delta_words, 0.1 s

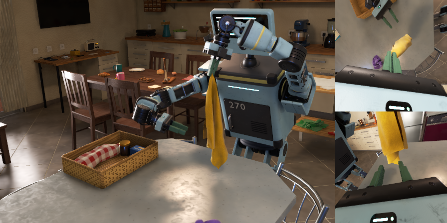R 55 596 1498, 91 31 -26, -27 0 -96, 40. L 170 333 1464, -31 94 -12, 88 33 34, 2. Base. Camera 1685, -1 32 95, 100 3 0

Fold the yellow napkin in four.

R right 1 tipaway 0 L away 1 tipnear 4 cw 12 tipright 1 close 2 B500500500
